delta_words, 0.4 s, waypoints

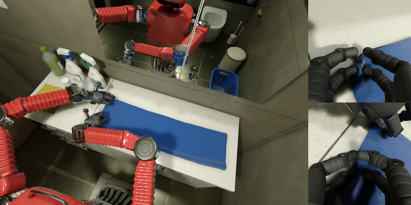R -283 895 401, 10 70 70, 93 -32 19, 0, tips 18 -9 143, 18 2 141, -18 9 144, -18 -8 143. L -232 896 524, 64 70 31, 67 -32 -66, 7, tips 18 13 144, 18 -10 144, -18 -11 144, -18 12 145. Camera 922, 4 87 49, 100 -5 0

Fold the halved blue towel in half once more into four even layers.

R right 4 up 1 away 1 tipaway 0 open 1t500498503i500504506m500506503r500493503 L right 3 up 2 near 2 tipaway 0 close 7t500500502i500499503m500496502r500505502
